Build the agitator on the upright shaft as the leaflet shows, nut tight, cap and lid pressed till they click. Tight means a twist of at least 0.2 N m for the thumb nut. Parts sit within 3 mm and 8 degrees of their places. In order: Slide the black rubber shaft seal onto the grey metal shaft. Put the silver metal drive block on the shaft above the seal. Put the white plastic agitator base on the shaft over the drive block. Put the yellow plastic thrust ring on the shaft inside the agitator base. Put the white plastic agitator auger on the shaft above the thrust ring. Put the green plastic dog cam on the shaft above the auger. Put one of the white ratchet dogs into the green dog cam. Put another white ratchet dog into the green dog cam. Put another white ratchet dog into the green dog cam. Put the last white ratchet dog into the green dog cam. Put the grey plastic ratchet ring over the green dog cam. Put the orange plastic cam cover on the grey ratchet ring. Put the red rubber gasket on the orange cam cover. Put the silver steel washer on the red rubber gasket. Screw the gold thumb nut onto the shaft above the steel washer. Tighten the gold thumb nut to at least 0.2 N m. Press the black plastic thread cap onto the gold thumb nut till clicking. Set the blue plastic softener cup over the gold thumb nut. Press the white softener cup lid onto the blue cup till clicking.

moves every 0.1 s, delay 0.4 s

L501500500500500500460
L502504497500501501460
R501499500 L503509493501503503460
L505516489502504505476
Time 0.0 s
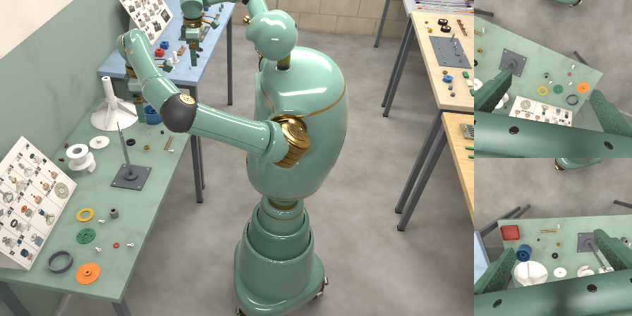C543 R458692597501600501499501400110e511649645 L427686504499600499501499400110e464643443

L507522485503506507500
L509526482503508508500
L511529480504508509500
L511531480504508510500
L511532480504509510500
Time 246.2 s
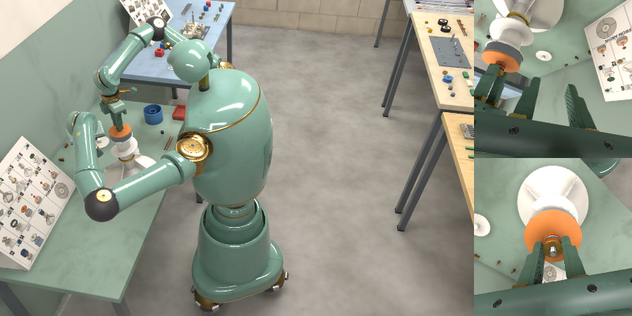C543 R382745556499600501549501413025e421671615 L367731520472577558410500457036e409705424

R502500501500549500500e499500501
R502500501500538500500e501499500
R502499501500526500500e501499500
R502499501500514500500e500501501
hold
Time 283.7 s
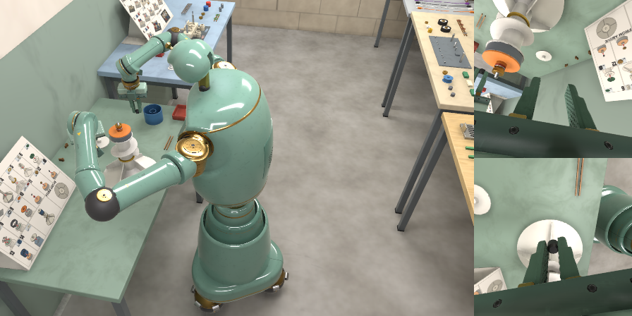C543 R392753592500600501600500504015e429700653 L367731520472577558410500457036e409705424

R491484468
R493493472
R495498477
R496499481
R497500484
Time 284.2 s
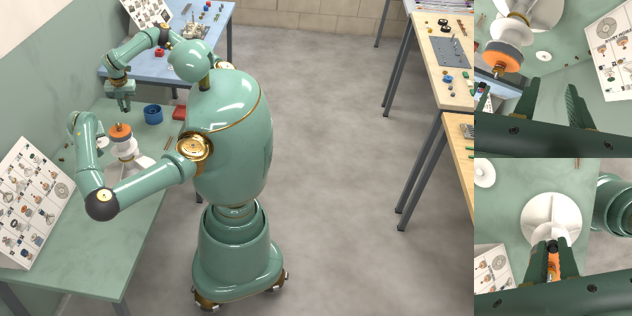C543 R386737572500600501600500504015e420687636 L367731520472577558410500457036e409705424

R498500487
R499502491
R499503495
R499504497
R500504499
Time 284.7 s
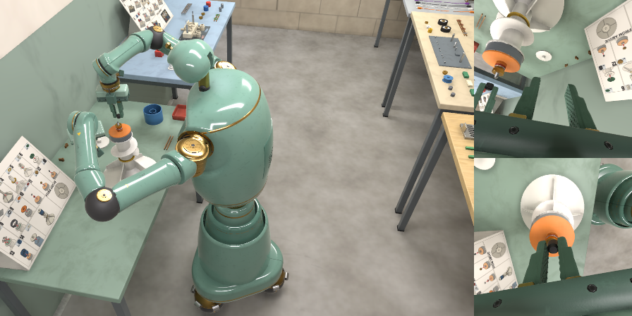C543 R383735559500600501600500505015e416685624 L367731520472577558410500457036e409705424

hold
hold
hold
hold
R500500501
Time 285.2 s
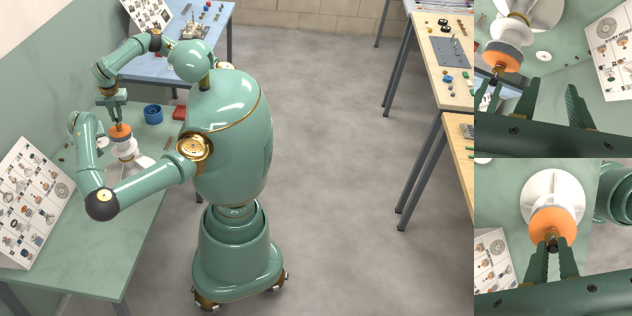C543 R383737556499600501600501505015e414687621 L367731520472577558410500457036e409705424

hold
R500501500
hold
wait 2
R501500500
R501501500
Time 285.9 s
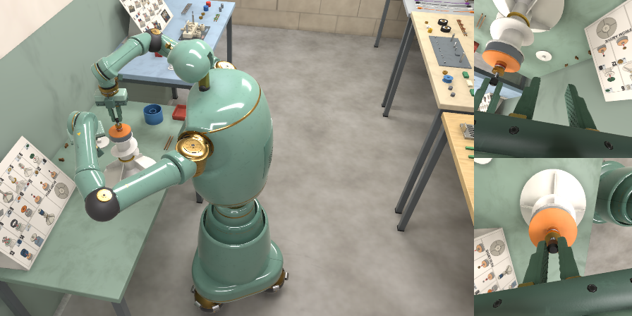C543 R382737557499600500600501504015e414687622 L367731520472577558410500457036e409705424

R501502501
hold
R500501500
R500502500
R501502500
R501502500
R501502500
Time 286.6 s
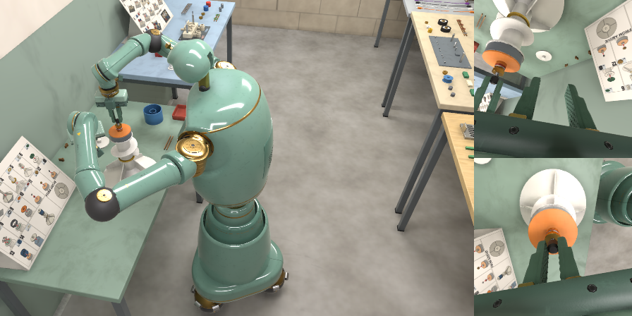C543 R382738557499600500600501504015e414688622 L367731520472577558410500457036e409705424

R500503500
R500503500
hold
R501504500
L500500500
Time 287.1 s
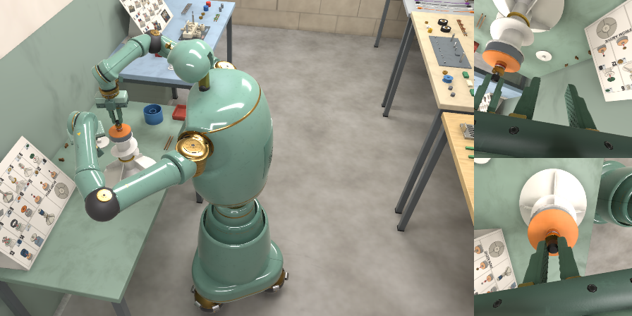C543 R382740557499600500600501505015e414688622 L367731520472577558410500457036e409705424

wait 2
R501504500
R500505500
R500507500
hold
R501508501
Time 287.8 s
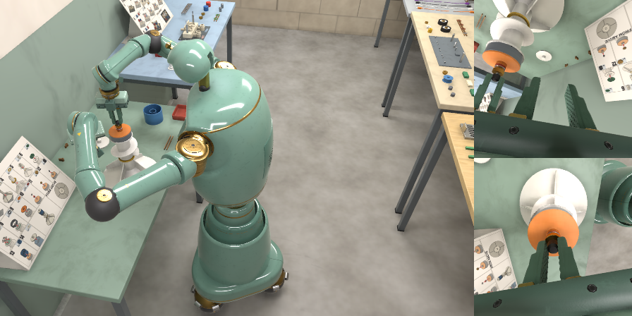C543 R382740557499600500600501504015e414689622 L367731520472577558410500457036e409705424

R501509501
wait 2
R501507500
R501505501
R501503501
R501501501
R501500501
R501499501
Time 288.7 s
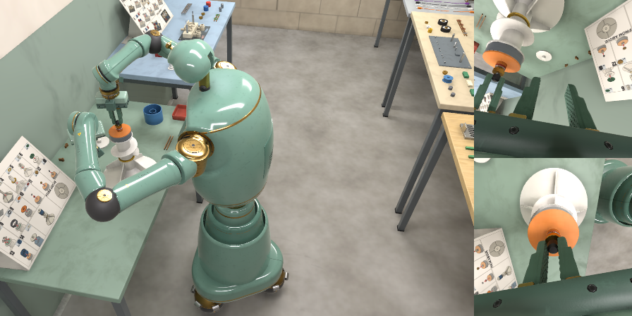C543 R382740557499600500600501504015e414689622 L367731520472577558410500457036e409705424

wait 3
R501498501
hold
R501497501
hold
hold
R501498501
R501499501
hold
hold
R501499501500500500540
R501499501500500500540
R501499501500500500540
R500500500500500500540
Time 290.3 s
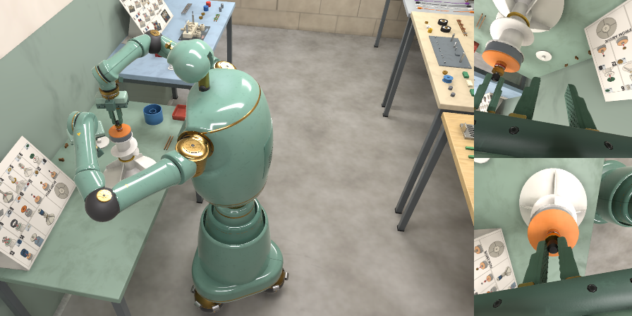C543 R382740557499600500600501505015e414689622 L367731520472577558410500457036e409705424

R500500500500500500540
R501500500500500500526
R501499500
hold
R501495499500502500500
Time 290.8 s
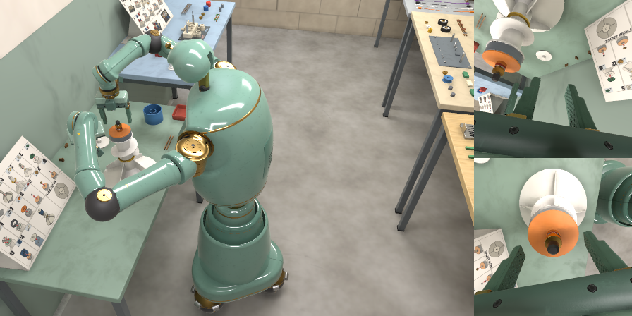C543 R382740557499600500600501505095e414689622 L367731520472577558410500457036e409705424

R501488499500504500500
R502484505500508500500
R503484514500512500500
R503489525500514500500
R503495535500516500500
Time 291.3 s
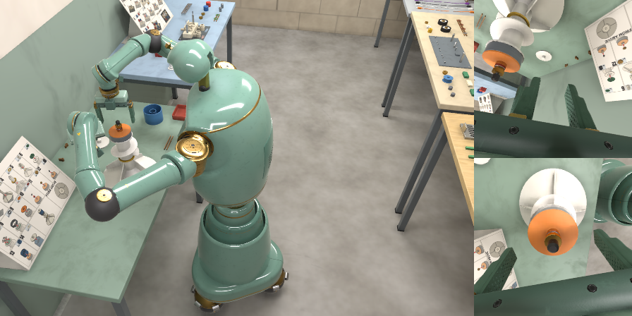C543 R382739557499600500600501502110e414688622 L367731520472577558410500457036e409705424

R503502540500518500500
R503508542501518500500
R504514542501516499500
R504519541500516499500
R504523540500516500500
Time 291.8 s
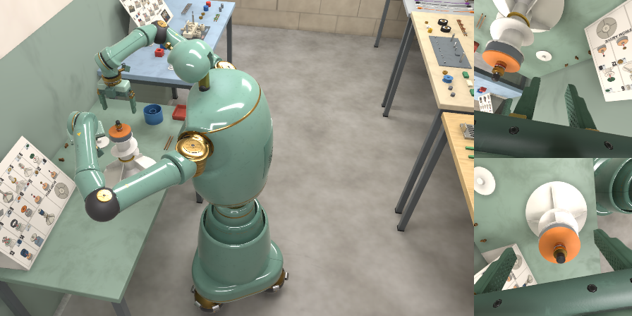C543 R383733569499600500597501477110e420682630 L367731520472577558410500457036e409705424

R503523538501515500500
R502522538501515500500
R503522538500515500500
R504523540500515500500
R503524541500516500500
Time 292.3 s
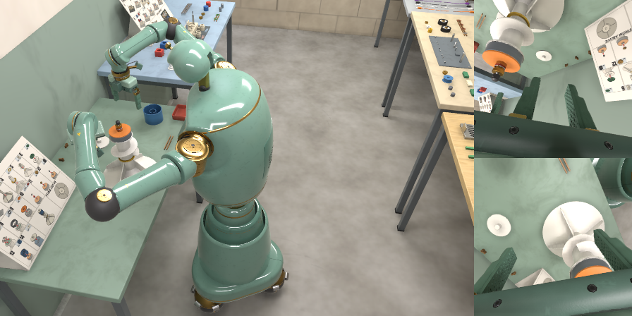C543 R385744594500600501583501445110e431688651 L367731520472577558410500457036e409705424

R502523540500516500500
R502523539501515500500
R503522538501515500500
R504521538501516500500
R504522538500515500500
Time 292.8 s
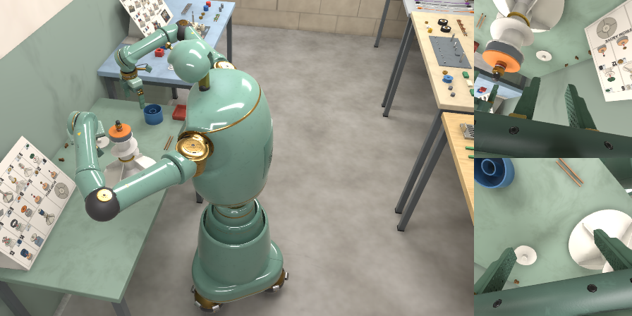C543 R386758616500600500563500423110e442697663 L367731520472577558410500457036e409705424

R504524537500515500500
R504525536501514500500
R505526534501513500500
R505526534500512500500
R504525534500511501500
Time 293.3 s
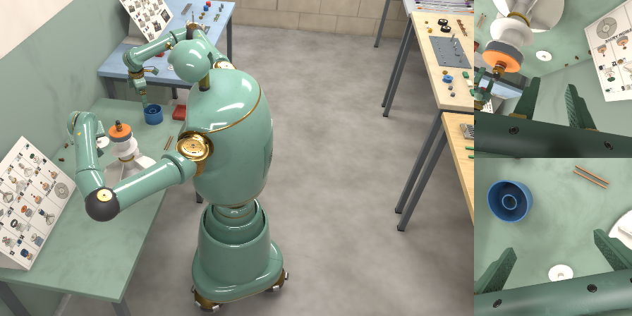C543 R387769635500600500541500409110e450704669 L367731520472577558410500457036e409705424

R503524530500510501500
R503522523501508500500
R503519515501506500500
R502516507500504501500
R501514502500502501500
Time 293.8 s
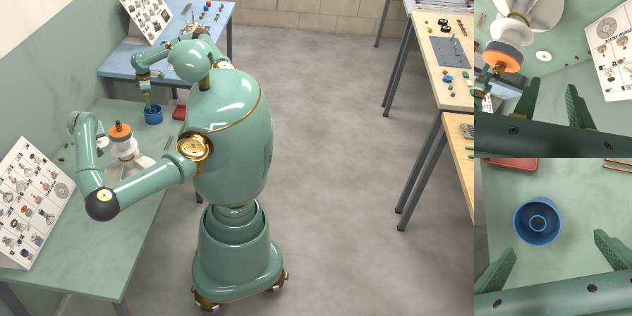C543 R390785656501600500516500401110e458712673 L367731520472577558410500457036e409705424

R500512500500501500500e496501499
R500509499500501500500
R500506500
R501504500
R500502500
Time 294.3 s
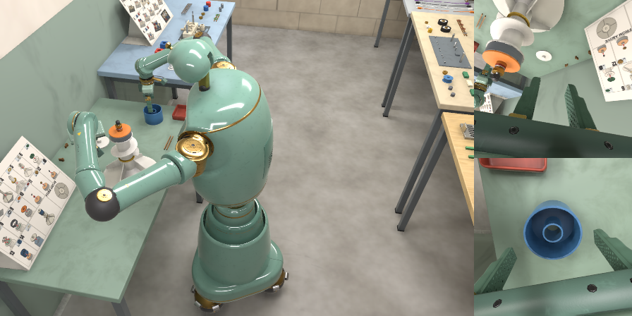C543 R390794660500600501509500400110e458715673 L367731520472577558410500457036e409705424

hold
hold
hold
R501502500
R501505500
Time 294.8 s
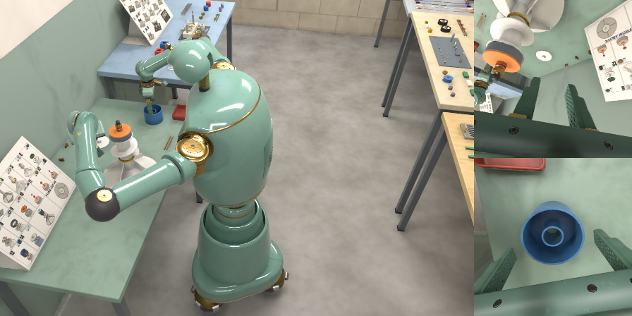C543 R390797660501600501509501400110e457716673 L367731520472577558410500457036e409705424

R502509500
R503513500
R502515500500501500500
R500515500
R500514500
R500511500
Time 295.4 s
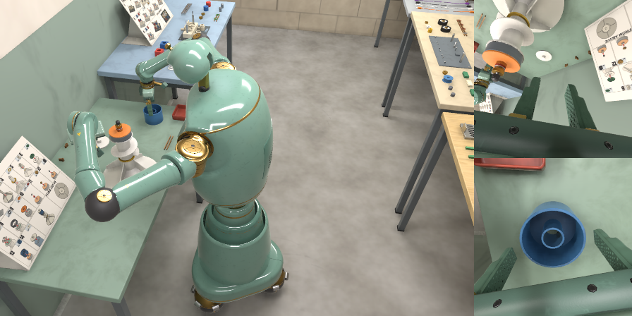C543 R390799660500600501509501400110e457717673 L367731520472577558410500457036e409705424

R501509500
R501507500
R500505500
R500503500
hold
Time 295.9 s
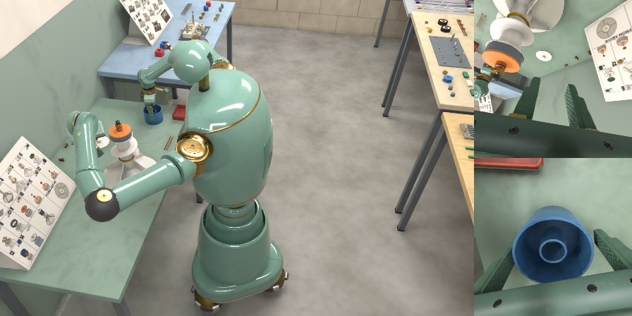C543 R391808660501600501508501400110e454720672 L367731520472577558410500457036e409705424

hold
hold
R500500500500500500460
R500500500500500500460
R500500499500500500460
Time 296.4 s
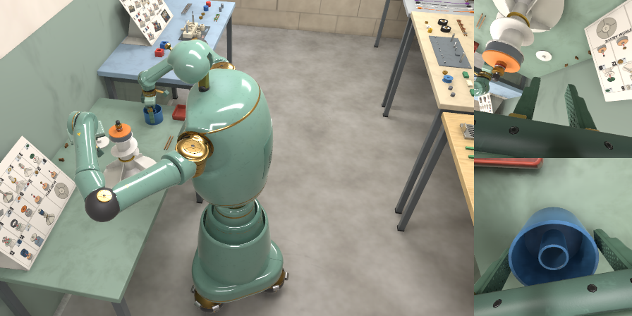C543 R391810660501600501508501400110e454721672 L367731520472577558410500457036e409705424

R501499500500500500490
R501499500500500500490
R500499500500500500490
hold
hold
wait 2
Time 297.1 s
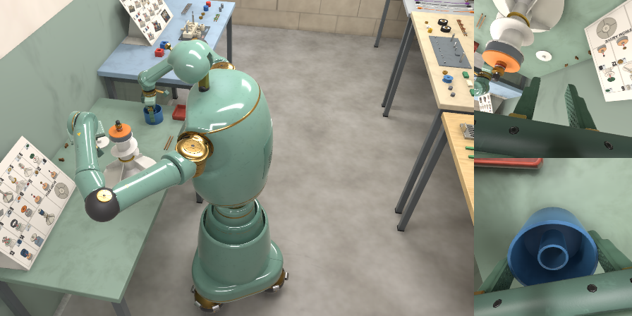C543 R391810660501600501508501400093e454721672 L367731520472577558410500457036e409705424

hold
R501492499
R501483499
R501473498
R500467495
R499465485
R498465475e497483499
R497465470
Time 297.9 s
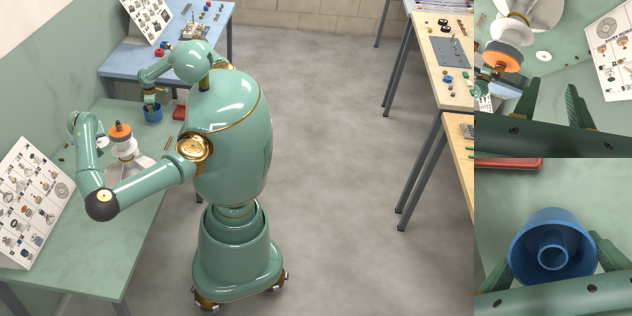C543 R391805660501600501508501400093e455720672 L367731520472577558410500457036e409705424

R497466468
R498467468
R497466469
R497466469
R497466468
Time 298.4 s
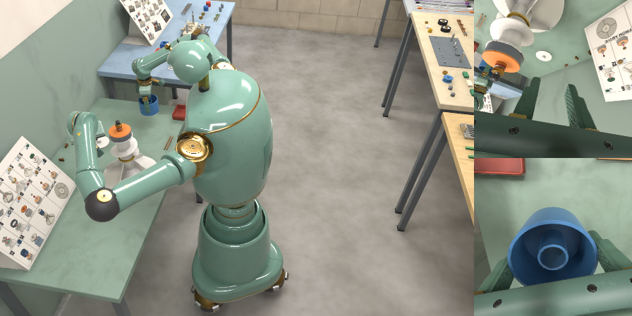C543 R390786649500600501508501400093e456712673 L367731520472577558410500457036e409706424

R497466469
R497467470
R498467470
R499468469
R499469467
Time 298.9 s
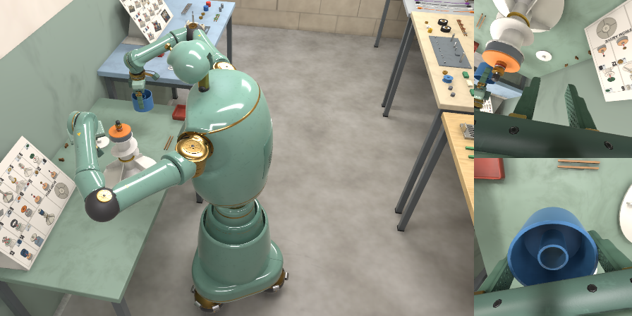C543 R388766630500600501508501400093e449701668 L367731520472577558410500457036e409705424

R498471465
R499473464
R500474463
R500475463
R499476464
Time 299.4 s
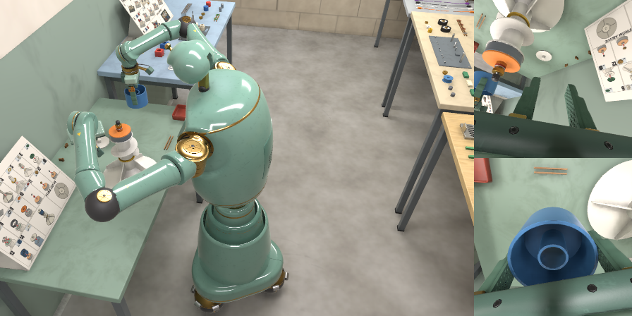C543 R387750614501600501508501400093e443692662 L367731520472577558410500457036e409705424

R498476463
R496476462
R496479460
R497483460
R496490458
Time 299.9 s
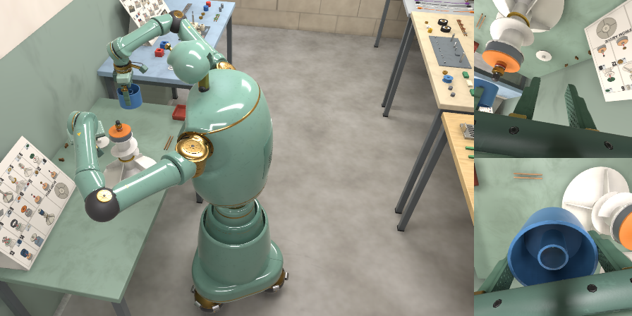C543 R386735592501600501508501400093e434678646 L367731520472577558410500457036e409705424

R494496458
R495500463
R496501470
R497502477
R498503484
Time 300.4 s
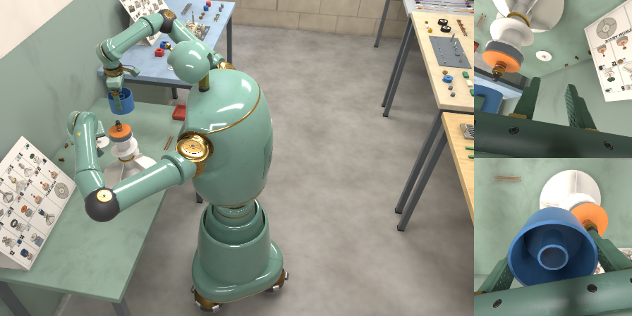C543 R383728569501600501508501400093e426671627 L367731520472577558410500457036e409705424

R500506491
R501509497
R501508499
R500506500
R500505500
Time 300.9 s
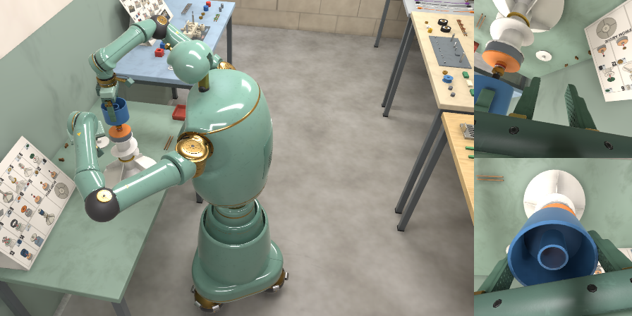C543 R382729557501600501508501400093e422671618 L367731520472577558410500457036e409705424

R501504500
hold
hold
hold
R501500500
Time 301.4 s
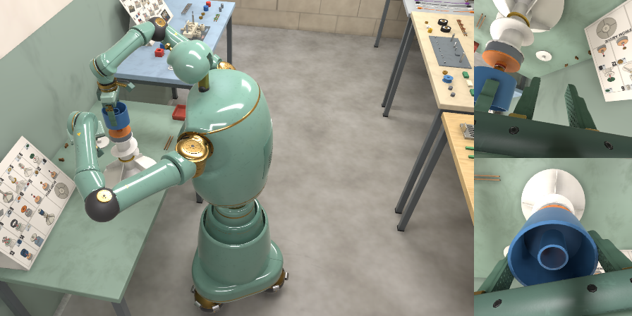C543 R382734557501600501508501400093e421673618 L367731520472577558410500457036e409705424

R501501499
R501501499
R500502499
R500504499
R501504499e500499499
R501505499
R500506500
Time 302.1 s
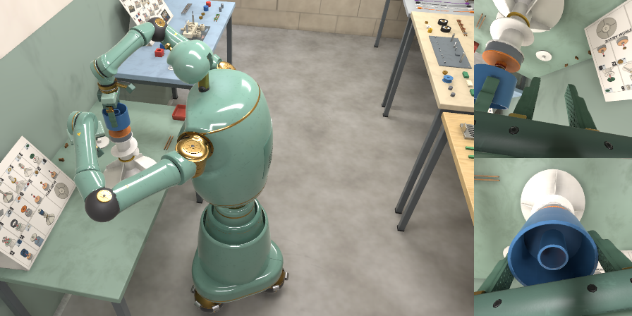C543 R382735556501600501508501400093e420674618 L367731520472577558410500457036e409705424

R500507500
R500506500
R501506500
R501506500
R501505500
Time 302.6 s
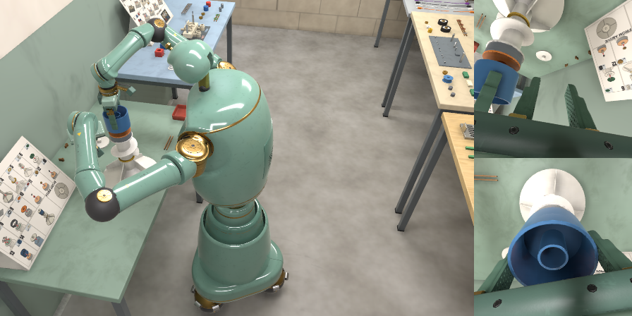C543 R382738556501600501508501400093e419675618 L367731520472577558410500457036e409705424

R501504500
R501503500
R501502500
R501502500
hold
